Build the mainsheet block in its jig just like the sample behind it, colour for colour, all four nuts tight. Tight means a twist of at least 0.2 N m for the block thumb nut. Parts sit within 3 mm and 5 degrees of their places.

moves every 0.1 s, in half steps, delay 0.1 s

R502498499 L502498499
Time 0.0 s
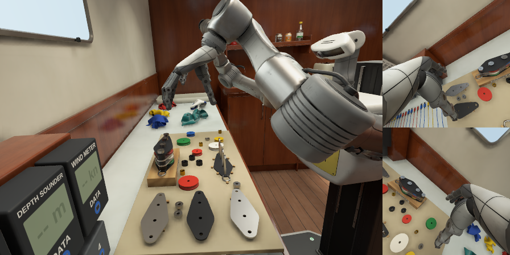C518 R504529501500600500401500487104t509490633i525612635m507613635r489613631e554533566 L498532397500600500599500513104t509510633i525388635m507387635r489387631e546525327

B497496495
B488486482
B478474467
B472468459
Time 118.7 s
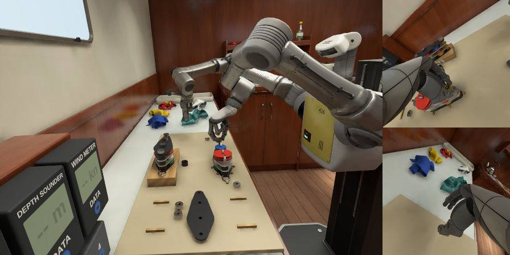C518 R487584543500600500501500600052t513517634i526585636m507585635r489543571e558517563 L525590471501600500597499526010t516464634i525438635m507438635r489453560e550498401

L502512499t497485495
Lt497485495
Lt497485495
Lt497485495
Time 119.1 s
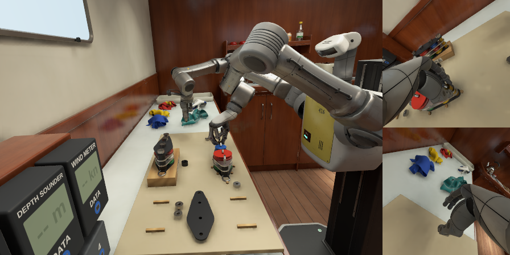C518 R487584543500600500501500600052t513517634i526585636m507585635r489543571e558517563 L525593471501600500597499526010t516464634i525438635m507438635r489453560e549500402

R502498492t500502500i500498500m500498500 Lt498489497i499506498m500504499
R503500470t501505500i500495500m500495500 Lt499497499i500502499m500501499
R502504444 L501494498t500501500i500499500m500500499
R500506416t500505500i499497500m500498500e465500448 L501482496m500499500
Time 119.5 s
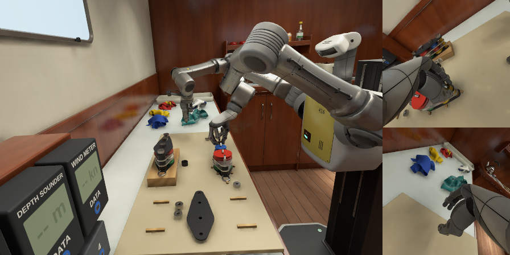C518 R488584539500600500501500600046t514520634i526582636m507582635r489543571e557517562 L525593471501600500597499526012t516465634i526438635m507437635r489453560e549500402

R500508402t500500501i500499500m500499500e462488430 L501472488t500501500i500499500m500499500
R500506394t500502500i500497500m500498500e462490424 L501466461i500499500m500499500
R501506392t500499500i500499500m500499500e463498422 L500468431t500503500i500497500m500497500
R501508392e467494415 L496480407t499506500i499491500m500492500r500502503
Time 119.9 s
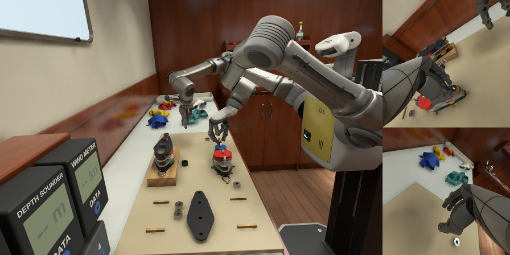C518 R487586518500600501501499600041t514522634i526579636m507579635r489543571e550515549 L525588466500600500597500526015t516467634i526436636m507436635r489453560e551497398

R500506394t500499500i500501500e471496414 L494490394499498502500t498509500i500488500m500488500r500501505
R500506396e470508418 L493496389t498511500i500487500m500487500r500501506e521496400
R501508398e472518419 L495496390t498511500i500489500m500488500r500501506e526500397
R502510396e479510408 L493496391t498511500i500489500m500489500r500501505e531508395
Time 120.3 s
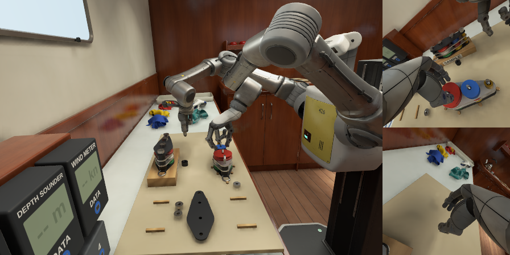C518 R487588496500600501501499600042t514522634i526579636m507579635r489543571e544515531 L523586444499600501596501526039t514477634i525422636m507423635r489454566e555494377

R500510394e485508402 L489496390498498499500t498511500i500489500m500489500r500502504e535514396
R500506394e487516404 L484496391t498511500i500489500m500489500e538518399
R502508396e487526409 L479496394498498501500t498511500i500489500m500489500e544522402
R500508400e491532410 L474496396499498502500t498511499i500489499m500489500r500500501e548526408
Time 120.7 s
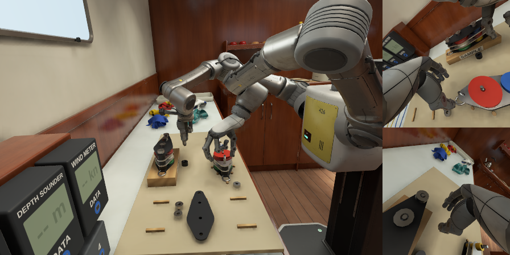C518 R487590473500600501501499600042t514522634i526579636m507579635r489543571e541516511 L520585420499600500596501527066t512491634i525409636m507409635r489457571e563496353

R500508408e495534413 L470496397499496502500t498511499i500489499m500489500
R501506425498500501500 L465494400t498510499i500490500m500490500
R502504451 L462494403498498501500t499505500
R502502478 L460496405
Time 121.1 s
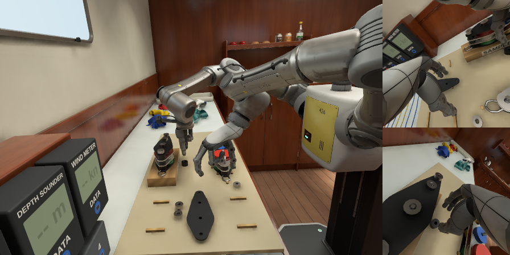C518 R487592454500600501501499600042t514522634i526579636m507579635r489543571e540522493 L513585397499600500596501529093t510504633i525394635m507395635r489457571e575502334

L458496404
L458494404499498502500
L460494411e533524466
L467496428e523516480
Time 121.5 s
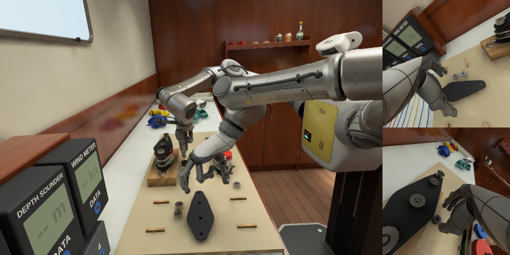C518 R487593452500600500501500600042t514522634i526579636m507579635r489543571e540523491 L504584376498600500596502529095t510504634i525393635m507394635r489457571e584510322

L477496451
L490496476
hold
hold
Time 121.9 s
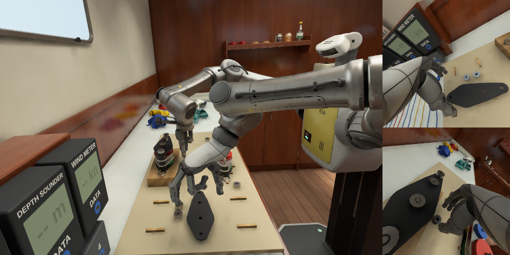C518 R487593452500600500501500600042t514522634i526579636m507579635r489543571e540524491 L499584367498600500596502530095t510504634i525393635m507394635r489457571e589512318

hold
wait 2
R503498505 L503496505
L502496507
hold
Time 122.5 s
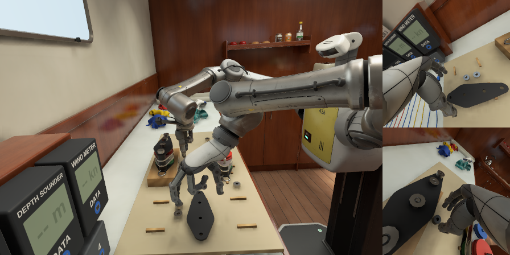C518 R487593452500600500501500600042t514522634i526579636m507579635r489543571e540523491 L499584367498600499595502530095t510504634i525393635m507394635r489457571e589512318

hold
hold
R501516502t501504500i500496500m500497500
R501532504t501505500i500494500m500495500
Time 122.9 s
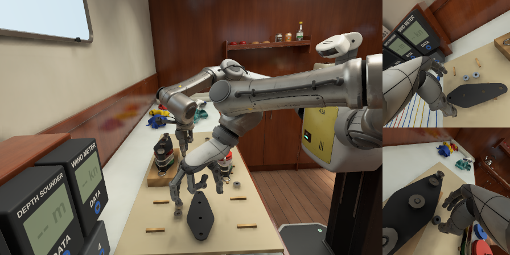C518 R487592453500600500501500600042t514522634i526579636m507579635r489543571e540523491 L499584368498600499595502530095t510504634i525393635m507394635r489457571e588512318

R503544505t501505500
R503546503t501504500i500494500m500495500
R501538502t501504500i500494500m500495500
R501526502t501504500i500494500m500495500
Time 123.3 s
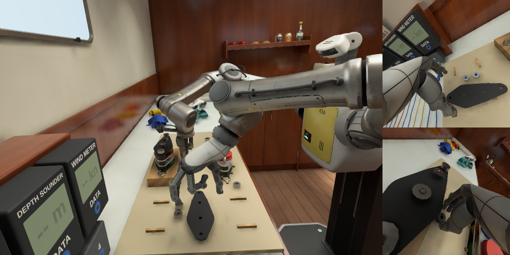C518 R487601453500600500501500600031t515527634i526573636m507574635r489543571e538528491 L499584368498600499595502530095t510504634i525393635m507394635r489457571e588512318

R503512503t501504500i500494500m500495500
Rt501504500i500494500m500495500
Rt500499500i500494500m500495500
Rt500504499i499497499m500498499
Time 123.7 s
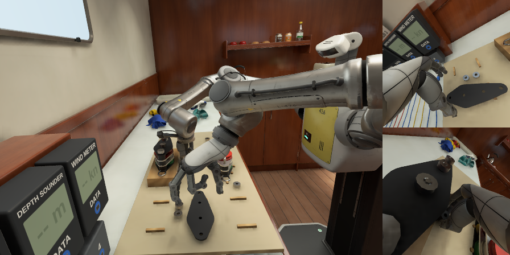C518 R486605453500600500501500600021t515530634i526566636m507568636r489543571e538530491 L499584368498600499595502530095t510504634i525393635m507394635r489457571e588512318

R502498501t501512497i499495498m499496498r500500498
Rt502521494i498493497m499494497r500500497
Rt502522493i498491496m499492496r500500497
R504496501t502521494i498489496m500491496r500500497
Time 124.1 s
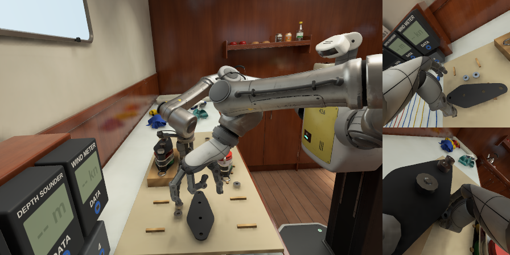C518 R486605453500600500501500600019t515531634i526565636m506567635r489543569e538530491 L499584368498600499595502530095t510504634i525393635m507394635r489457571e588512318

R511482497500494500500t502519494i498488496r500500497
R519466491500486500500t501519494r500500497
R532462484500476500500t501519494r500500497
R540468478500468500500t501520494r500501497
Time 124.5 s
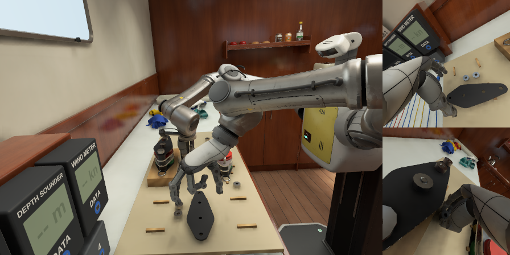C518 R488602452500600500496500600018t516532634i526565636m507567635r489544566e539527492 L499584368498600499595502530095t510504634i525393635m507394635r489457571e588512318

R542472479500466500500t501520494r500501497
R537474480500464500500t501520494
R537476480500464500500t501520494r500501498
R535476481500464500500t501520494
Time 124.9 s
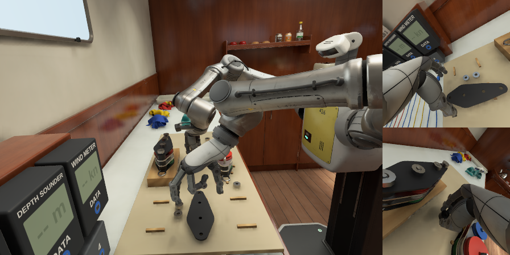C518 R496596447499600500471500596018t516532634i526565636m507567635r489544562e542518494 L499584368498600499595502530095t510504634i525393635m507394635r489457571e588512318

R534478483501466498500t501520494r500501499
R534478483501466498500t501520494r499502499e513470504
R532478482498466499500t501520494
R532478482498464499500t501520494
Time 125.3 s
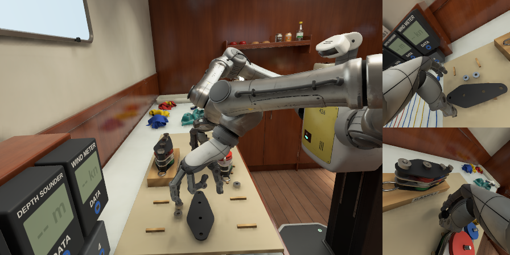C518 R503592443500600501447499585018t516532634i526565636m507567635r489546561e545511496 L499584368498600499595502530095t510504634i525393635m507394635r489457571e588512318

R532478482500464500500t501520494
R532478482500464500500t501520494
R535478481501466498500t501520494
R535476481500466500500t501520494
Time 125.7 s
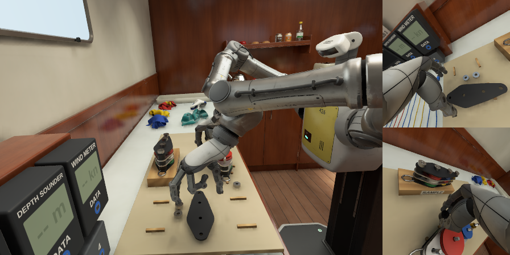C518 R510587438499600500426499567018t516532634i526565636m507567635r488547560e548505499 L499584368498600499595502530095t510504634i525393635m507394635r489457571e588512318

R535476481498464499500t501520494
R539476480498464499500t501520494
R542474479500466500500t500520494
R543476475500466500500t500520494
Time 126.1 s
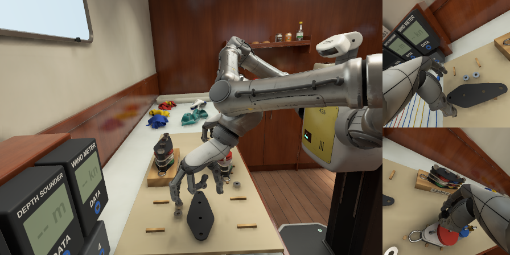C518 R517583434500600500411500546018t516532634i526565636m507567635r488547560e550500502 L499584368498600500595502530095t510504634i525393635m507394635r489457571e588512318

R535498479500474500500t500520494
R524518488499484498500t500520494
R511518497t500520494
R504506501t500520494
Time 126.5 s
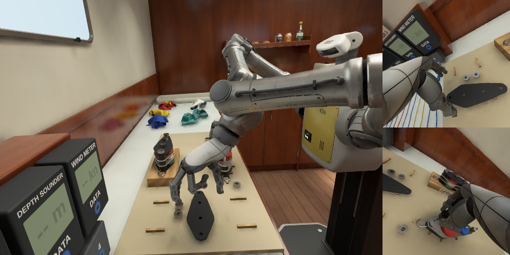C518 R525582429500600500404500528018t516532634i526565636m507567635r488547560e551499503 L499584367498600500595502530095t510504634i525393635m507394635r489457571e588512318

Rt500520494
R504498501499500502500t500520494
Rt500520494
Rt500520494
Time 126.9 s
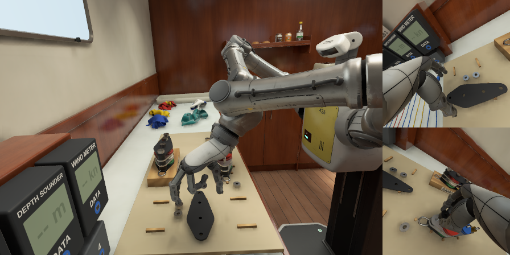C518 R525583429500600500404500527018t516532634i526565636m507567635r488547560e551499503 L499584368498600499595502530095t510504634i525393635m507394635r489457571e588512318

Rt500520494
Rt500520494
R502500501t500520494
R502506501t500520494
R502508501t500520494
R503510503t500519494
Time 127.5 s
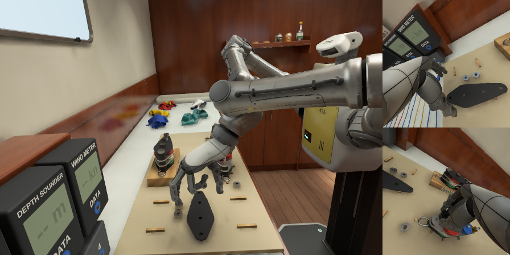C518 R525584429500600500404500527018t516532634i526565636m507567635r488547560e550500502 L499584368498600499595502530095t510504634i525393635m507394635r489457571e588512318

R503510503t500519494
R501506502t500520494
Rt499520494
Rt499520494
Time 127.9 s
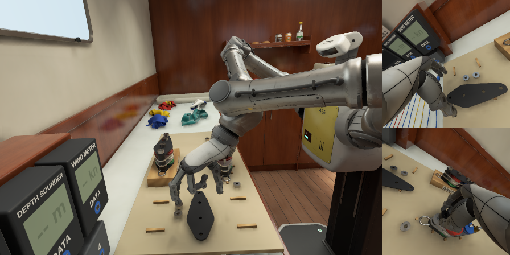C518 R525586429500600500404500527018t516532634i526565636m507567635r488547560e550501502 L499584368498600499595502530095t510504634i525393635m507394635r489457571e588512318

Rt499519494
Rt499519494
R504508501t499520494
R504522501t499520494
R501530502t499520494e493512488
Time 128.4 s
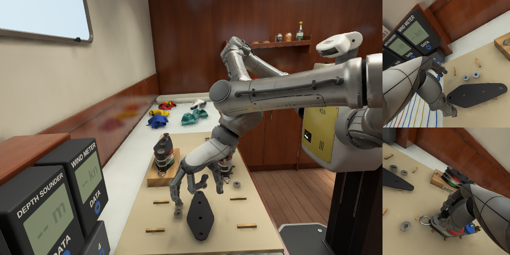C518 R525588429500600500404500527018t516532634i526565636m507567635r488547560e550501501 L499584368498600499595502530095t510504634i525393635m507394635r489457571e588512318

R501528502t499519494
R504516501t499519494
R504506501t499519494m500492497
Rt499519494
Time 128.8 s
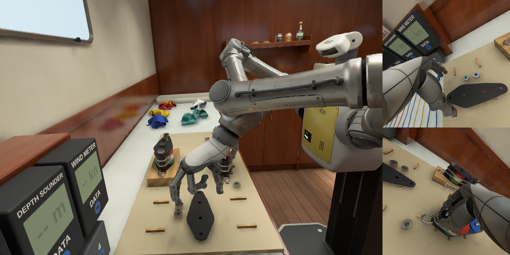C518 R525593429500600500404500527018t516532634i526565636m507567635r488547560e548503499 L499584368498600499595502530095t510504634i525393635m507394635r489457571e588512318

R501498502t499519494
Rt499518494
Rt499509498i499495499m500496499 L503510509
R501496502t500499500i500501500m499500500 L503530520
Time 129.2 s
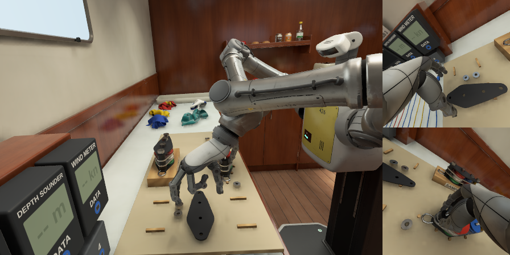C518 R525593429500600500404500527018t516532634i526565636m507567635r488547560e548503499 L499584368498600499595502530095t510504634i525393635m507394635r489457571e588512318

R501488502m500501500 L501540523
R501476502 L501540523
R499456510t500500499i500501500m501501500 L503526518
R495434525t500499500i500502500m500502500 L505510510
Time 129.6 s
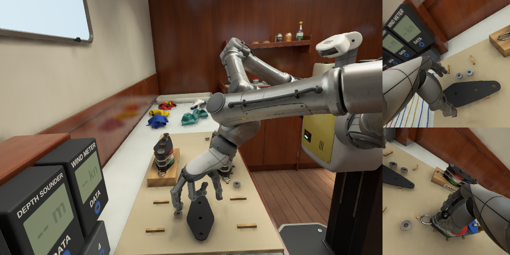C518 R525590429500600500404500527022t515530634i526567636m507569635r488547560e549502500 L499592372498600499595502530095t510504634i525393635m507394635r489457571e583513321

R485440552500496500500t499496500i500506500m500505500r500499501
R476466581500494500500t499492501i500511500m500508500r500498505
R468494599500492500500t499492500i499510500m500508500r500499505
R467508605500492500500t499496500m500506500r501499506 L499498502
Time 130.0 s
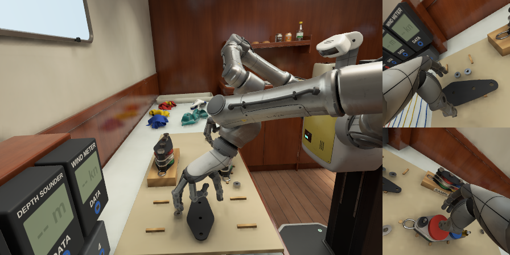C518 R520580442500600500403500524034t514525634i526575636m507575635r488545563e552498514 L500593373498600500595502530095t510504634i525393635m507394635r489457571e582513321

R471516604500492500500r501499506e512516601
R476516603500490500500e518518601
R481516605502488501500r500499504e524522603
R487516607502490501500r500499502e530526603
